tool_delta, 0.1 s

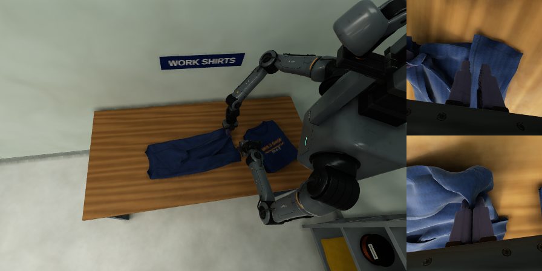R 271 1189 619, 4 99 -17, 97 0 25, 6. L 339 1167 486, -9 94 34, 24 35 -91, 15. Base. Camera 1271, 7 89 44, 100 -8 0

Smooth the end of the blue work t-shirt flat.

R500500500500500500498 L487486508502500500490 B500500500
